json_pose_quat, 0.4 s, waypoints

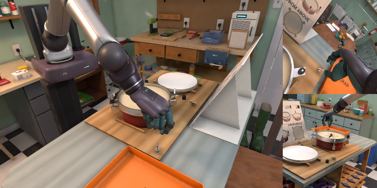R 737 -5 109, 0 0 -100, 94 35 0, 27, tips 15 26 124, 24 68 126, 6 67 125, -10 40 66, -21 39 59. Base. Camera 1024 -319 469, -64 58 -50, 69 72 -5
{"arm": {"position": [0.737, -0.005, 0.109], "rotation": [0.001, 0.569, 0.822, 0.001], "gripper": 0.027, "thumb": [0.015, 0.026, 0.124], "index": [0.024, 0.068, 0.126], "middle": [0.006, 0.067, 0.125], "ring": [-0.010, 0.040, 0.066], "little": [-0.021, 0.039, 0.059]}, "base": [0.000, 0.000, 0.000]}

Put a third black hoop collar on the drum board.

{"arm": {"position": [0.709, 0.012, 0.143], "rotation": [0.002, 0.468, 0.884, 0.000], "gripper": 0.030, "thumb": [0.015, 0.024, 0.124], "index": [0.024, 0.069, 0.126], "middle": [0.006, 0.069, 0.125], "little": [-0.022, 0.039, 0.060]}}
